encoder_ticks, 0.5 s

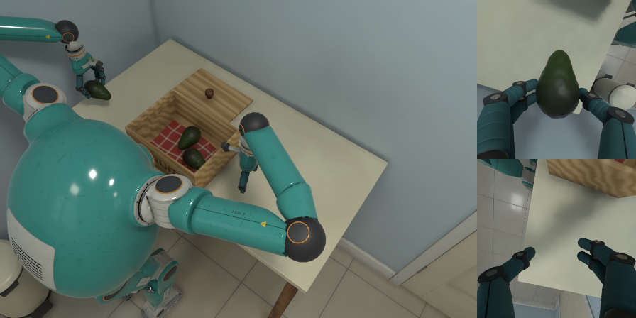R joints 99 107 -60 141 112 -88 40, 312 -295 192, 1 0 -100, 94 33 1, 65, tips 0 -42 145, 12 41 146, -12 41 146. L joints 97 124 -87 133 -74 66 -137, 316 397 115, 4 -13 -99, -96 -27 -1, 58, tips 0 40 145, 12 -35 147, -12 -35 146. Torso joints 425. Base. Camera -207 -582 1135, 48 30 -82, 60 -80 6
3170,3260,1364,3648,3327,1050,2507,65,0,-42,145,12,41,146,-12,41,146,3150,3454,1057,3559,1206,2804,491,58,0,40,145,12,-35,147,-12,-35,146,425,0,0,2048

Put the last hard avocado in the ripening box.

3170,3260,1364,3648,3327,1050,2507,66,0,-42,145,12,41,146,-12,41,146,3210,3386,1178,3599,1271,2917,564,43,0,24,143,12,-22,145,-12,-22,144,425,0,0,2048
